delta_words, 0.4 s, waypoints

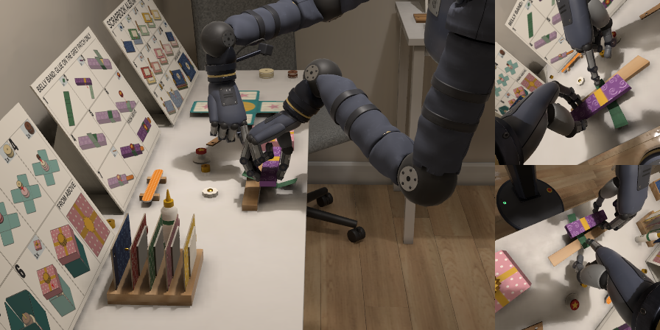R -55 676 1636, -13 91 40, 29 42 -86, 0, tips 33 78 95, 27 144 97, 5 40 64, -10 37 59, -22 38 54. L 20 683 1477, -1 99 -10, 100 0 -10, 27, tips 15 -24 124, 23 -66 125, 7 -66 125, -10 -43 56, -22 -42 51. Camera 740, -1 41 91, 100 3 0

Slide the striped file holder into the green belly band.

R right 14 down 13 near 1 ccw 1 open 1t500500500i500499500m500501500r500500500l500500500 L right 5 up 3 tipnear 3 close 15t500485497i500505499m500508497r500500500l500500500
